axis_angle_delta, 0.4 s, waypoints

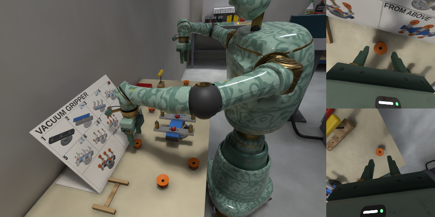R 363 -363 181, 0 0 -100, -54 -84 0, 38. L 596 256 70, 0 -1 -100, -20 -98 1, 64. Base. Camera 418 789 566, 8 -83 -55, -100 -5 -7

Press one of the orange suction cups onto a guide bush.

right position: 0.0 0.0 -0.1; rotation: 0.05 -0.88 -0.47 0.9
left position: 0.0 0.0 -4.6; rotation: 0.98 0.00 0.20 0.2
base: 0.0 0.0 0.0
